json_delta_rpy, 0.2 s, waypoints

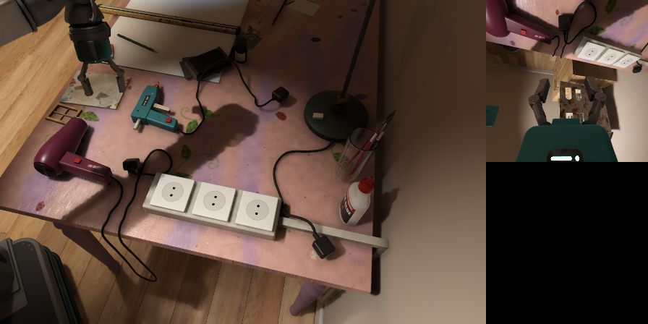R -30 675 242, 39 -17 -90, 39 92 0, 54. Camera 538 642 761, -45 29 -85, 53 85 1

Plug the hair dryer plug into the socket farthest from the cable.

{"arm": {"position": {"x": 0.2, "y": -0.1, "z": -29.9}, "rotation": {"roll": -0.4, "pitch": -1.0, "yaw": 0.0}}}
